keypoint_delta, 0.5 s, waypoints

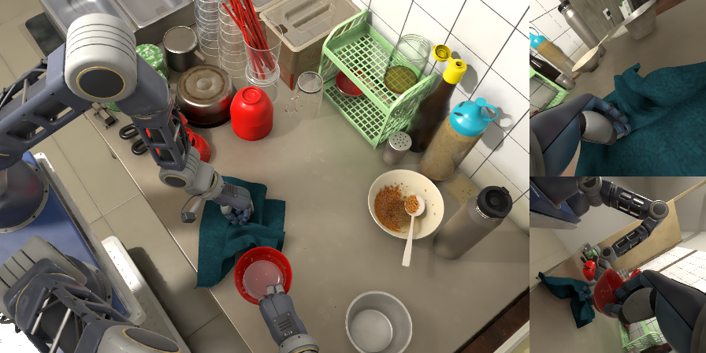R 13 906 195, -10 84 53, -41 -52 75, 0, tips 12 30 104, 18 40 104, 3 39 103, -11 41 102. L -56 1076 417, 2 98 -21, -100 1 -6, 0, tips 14 -35 104, 18 -48 106, 4 -45 104, -10 -40 101. Camera 1090, 1 90 44, 100 -1 0

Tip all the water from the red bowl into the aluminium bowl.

R500500500499500501499500501t497523489i498482490m501495498r501496498 L498506501494500500503500501t498503501i500500499m500498501r500497501
